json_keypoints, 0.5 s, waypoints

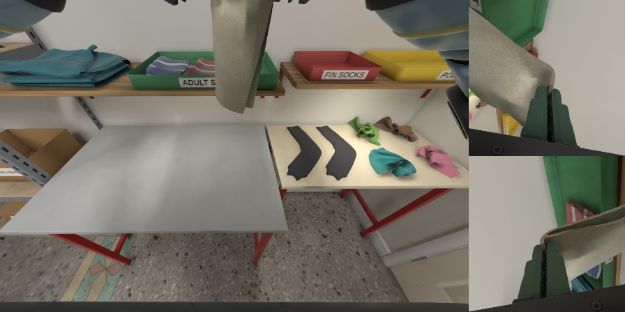R 577 -59 1316, 91 17 -37, -37 -1 -93, 3. L 587 36 1319, 83 -45 -33, 37 0 93, 3. Base. Head 0 46. Camera 200 0 1298, 70 0 -72, 0 -100 0
{"right": {"points": [467.4, -79.3, 1360.1, 581.3, -58.6, 1326.4, 572.7, -58.7, 1305.2]}, "left": {"points": [487.2, 89.5, 1358.8, 591.3, 36.1, 1329.7, 582.7, 36.1, 1308.2]}, "base": [0.0, 0.0, 0.000], "head": [0.002, 0.799]}

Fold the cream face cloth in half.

{"right": {"points": [472.3, -81.1, 1392.9, 589.5, -60.5, 1374.7, 584.8, -60.7, 1355.3]}, "left": {"points": [488.8, 87.8, 1394.2, 595.9, 34.8, 1379.2, 591.3, 34.8, 1359.7]}, "head": [0.002, 0.800]}
